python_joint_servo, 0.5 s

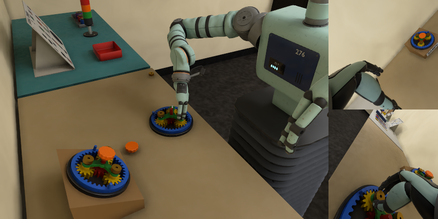R joints 47 68 -49 131 83 -65 28, 389 -141 59, 4 -1 -100, 50 87 1, 22, tips 13 21 104, 18 55 105, 3 56 105. L joints 87 94 -41 109 127 -109 75, 452 332 373, 0 0 -100, -100 0 0, 81, tips 13 10 103, 18 -89 104, 3 -90 105. Torso joints 265. Base. Camera 765 489 620, -35 -72 -60, -90 44 0
right.servo_j([0.814, 1.187, -0.849, 2.291, 1.445, -1.130, 0.493])
right.gripper.move(0.022)
right.move_thumb(0.013, 0.021, 0.104)
right.move_index(0.018, 0.055, 0.105)
right.move_middle(0.003, 0.056, 0.105)
left.servo_j([1.511, 1.637, -0.714, 1.901, 2.221, -1.896, 1.305])
left.gripper.move(0.081)
left.move_thumb(0.013, 0.010, 0.103)
left.move_index(0.018, -0.089, 0.104)
left.move_middle(0.003, -0.090, 0.105)
torso.move(0.265)
base.move(0.000, 0.000, 0.000)

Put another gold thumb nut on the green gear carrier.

right.servo_j([0.850, 1.279, -0.776, 2.291, 1.689, -1.136, 0.303])
right.gripper.move(0.032)
right.move_thumb(0.013, 0.016, 0.104)
right.move_index(0.018, 0.063, 0.105)
right.move_middle(0.003, 0.063, 0.105)
left.servo_j([1.511, 1.637, -0.714, 1.903, 2.221, -1.895, 1.306])
